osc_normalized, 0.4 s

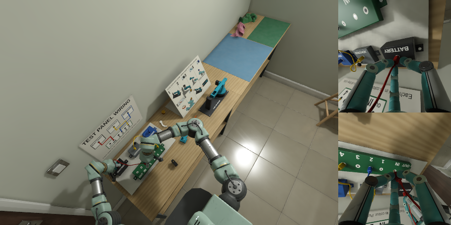R 525 -77 954, 5 25 -97, 19 95 26, 9, tips 0 -8 147, 13 7 148, -12 6 149. L 689 62 911, 9 -35 -93, -25 90 -36, 12, tips 0 22 147, 8 -5 147, -9 -5 147. Base. Camera 122 7 2069, 40 -35 -85, -76 -64 -10

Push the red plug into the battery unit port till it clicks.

[0.000, 0.000, 0.000, 0.000, 0.000, 0.000, 1.00, 0.000, 0.000, 0.000, 0.000, 0.000, 0.000, 0.000, 0.000, 0.000, -0.002, 0.002, 0.002, 0.000, 0.000, 0.000, 0.62, 0.000, -0.011, -0.001, 0.100, -0.042, 0.010, -0.088, -0.042, 0.006, 0.000, 0.000, 0.000]
